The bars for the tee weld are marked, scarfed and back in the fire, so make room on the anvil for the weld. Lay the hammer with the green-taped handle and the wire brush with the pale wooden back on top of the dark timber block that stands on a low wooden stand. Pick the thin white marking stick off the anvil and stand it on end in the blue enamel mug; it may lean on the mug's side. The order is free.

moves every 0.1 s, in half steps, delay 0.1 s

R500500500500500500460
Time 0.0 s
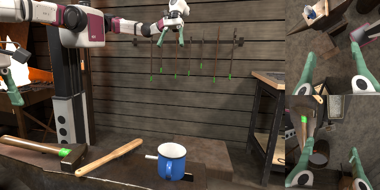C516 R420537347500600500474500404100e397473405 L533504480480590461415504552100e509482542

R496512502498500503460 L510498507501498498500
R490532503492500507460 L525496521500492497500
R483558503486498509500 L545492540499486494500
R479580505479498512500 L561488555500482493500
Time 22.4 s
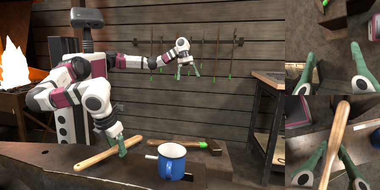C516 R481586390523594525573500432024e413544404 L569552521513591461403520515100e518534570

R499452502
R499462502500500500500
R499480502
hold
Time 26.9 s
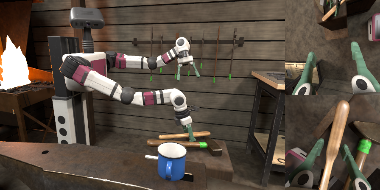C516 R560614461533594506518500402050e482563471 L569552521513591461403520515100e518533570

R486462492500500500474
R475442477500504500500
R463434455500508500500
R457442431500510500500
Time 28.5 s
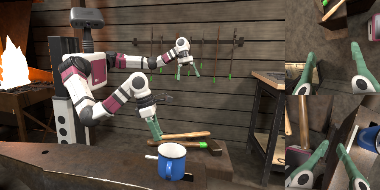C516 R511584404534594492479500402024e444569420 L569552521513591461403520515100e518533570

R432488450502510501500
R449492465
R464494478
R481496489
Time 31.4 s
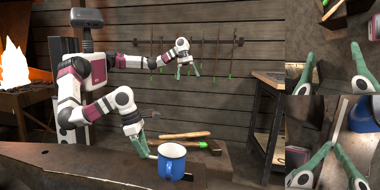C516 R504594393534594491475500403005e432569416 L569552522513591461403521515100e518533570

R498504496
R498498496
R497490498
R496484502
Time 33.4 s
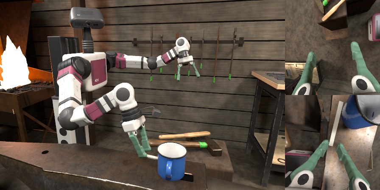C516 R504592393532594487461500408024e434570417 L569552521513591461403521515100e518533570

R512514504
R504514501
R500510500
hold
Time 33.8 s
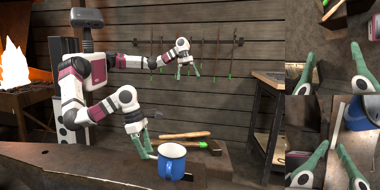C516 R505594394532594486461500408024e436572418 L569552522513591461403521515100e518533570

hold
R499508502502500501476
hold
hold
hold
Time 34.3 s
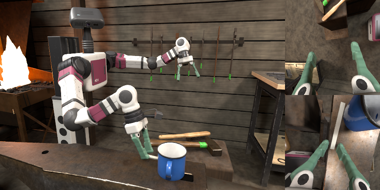C516 R505594394532594486461499408024e436572419 L569552521513591461403521515100e518533570

hold
hold
hold
R498506499
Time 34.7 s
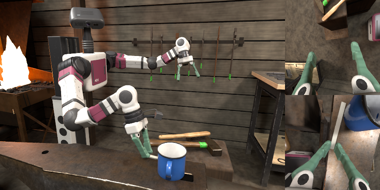C516 R505594394532594486461499408011e436572419 L569552522513591461403521515100e518533570

hold
hold
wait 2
R497502500
R497496500
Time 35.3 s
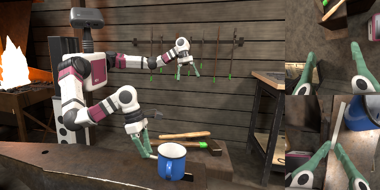C516 R505594394532594486461500408010e436572419 L569552521513591461403521515100e518533570

R499492502502492501500
R499486502500486500500
R499486502500482500500
R500488503500482500500
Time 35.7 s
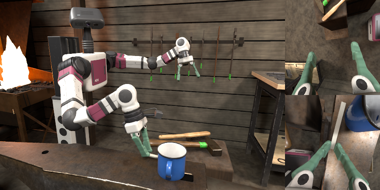C516 R505592394532594489467500406010e435569417 L569552521513591461403520515100e518533570

R502492501
hold
hold
R498480496497496500500
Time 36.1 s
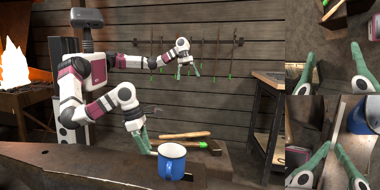C516 R505591394533594491473500404010e435568416 L569552521513591461403521515100e518533570

R498456493494492501500
R497432490492488501500
R496418485487484500500
R493424475483480503500
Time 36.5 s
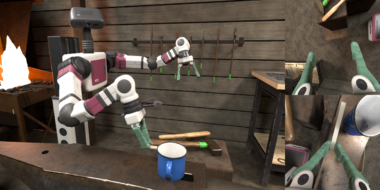C516 R505580392533594488480495402010e436560411 L569552521513591461403521515100e518533570

R491442468481476506500
R493466465478474509500
R496482465476474509500
R496488465476474509500
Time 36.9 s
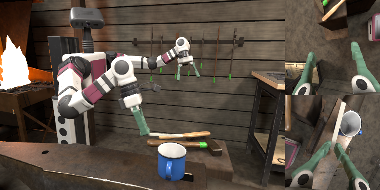C516 R503569385531593479502477403010e438555410 L569552521513591461403521515100e518533570

R498488466476474509500
R501488466476474509500
R501488466477472511500
R502486467477472511500
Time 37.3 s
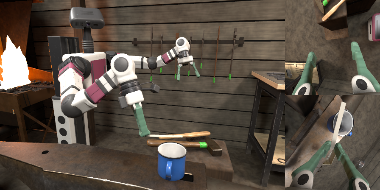C516 R503566377529591470524462411010e440554410 L569552521513591461403521515100e518533570

R504484468476474509500
R505482469476474509500
R507480470477474511500
R509480472477474511500
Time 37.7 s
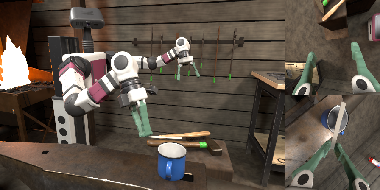C516 R504562370529587460545451425010e443553411 L569552521513591461403521515100e518533570

R509478474476474512500
R509476477477476515500
R511476481477476515500
R513478482478474513500
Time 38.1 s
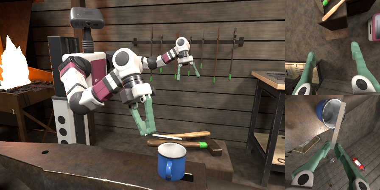C516 R506558365529583453561446442010e448552413 L569552521513591461403521515100e518533570

R515478483478476513500
R515476483478476516500
R517476487477476518500
R519478491477478518500
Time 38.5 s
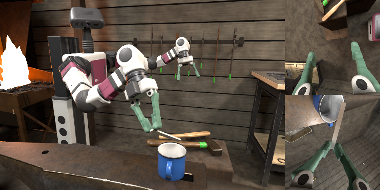C516 R509553361529578445577447464010e454550415 L569552521513591461403521515100e518533570

R520478493477478518500
R519478494477478518500
R520480497477478518500
R521480498477478518500
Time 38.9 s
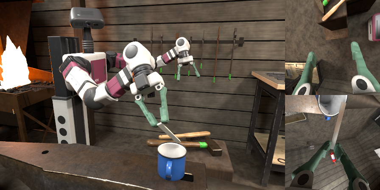C516 R513549360528572437588454487010e459550419 L569552521513591461403521515100e518533570

R522480501479478519500
R520482503477480521500
R522484504477480521500
R522486507477480521500
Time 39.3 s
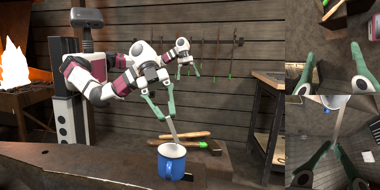C516 R518545360529565430594468508010e464549422 L569552521513591461403521515100e518533570

R521488508476480519500
R520490510477480521500
R520494513477482521500
R519506514479482519500
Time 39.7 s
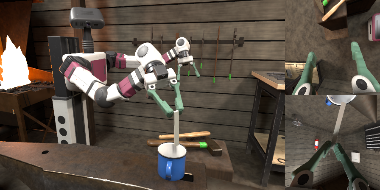C516 R523542362530557424595486527010e467551426 L569552521513591461403521515100e518533570

R515522513480484517500
R511544508487490510500
R505564504
R500570500
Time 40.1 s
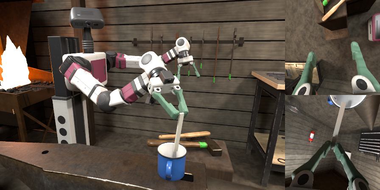C516 R526551364532551420593500537010e465560429 L569552521513591461403520515100e518533570

R498564499
R498550499
R500534500
R500526500
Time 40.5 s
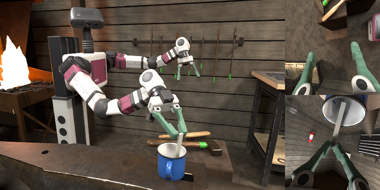C516 R526562364532551420593500537010e462566431 L569552521513591461403520515100e518533570

R500522500
R500514500
hold
hold
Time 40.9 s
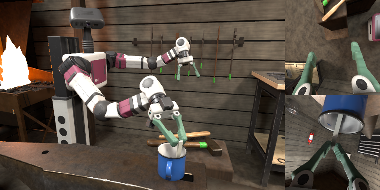C516 R526565364532551420593500537010e462567431 L569552521513591461403521515100e518533570

R500502500502500501520
hold
hold
hold
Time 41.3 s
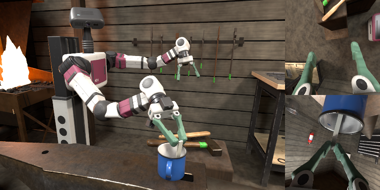C516 R526566364532552420593500537013e462567431 L569552521513591461403521515100e518533570

hold
hold
hold
hold
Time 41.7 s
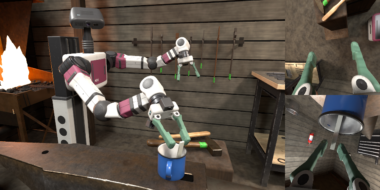C516 R526566364532552421593500537030e462567431 L569552521513591461403521515100e518533570

R497494508
R491484523
R484476538
R479470549
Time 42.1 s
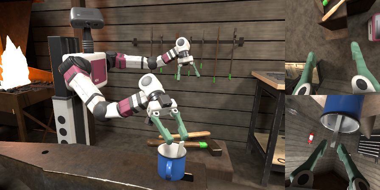C516 R524562370532552420593500537030e461569432 L569552521513591461403520515100e518533570

R474466558500500500500
R473460567
R475464564
R482474549
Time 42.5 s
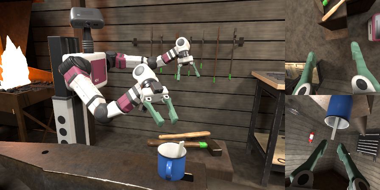C516 R519555382532551420593500538030e462572436 L569552521513591461403520515100e518533570

R489484529
hold
hold
hold
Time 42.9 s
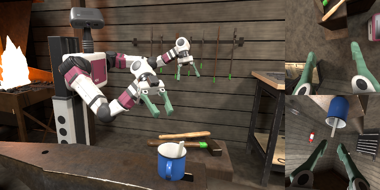C516 R517553386532552420593500537030e463572438 L569552521513591461403521515100e518533570

hold
hold
hold
hold
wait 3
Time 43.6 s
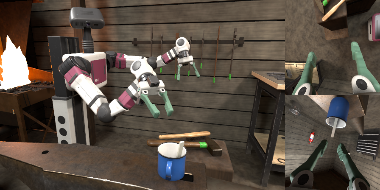C516 R517553386532552420593500537030e463572438 L569552521513591461403521515100e518533570

hold
hold
hold
hold
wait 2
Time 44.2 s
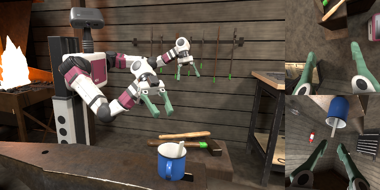C516 R517553386532552420593500537030e463572438 L569552521513591461403521515100e518533570

done
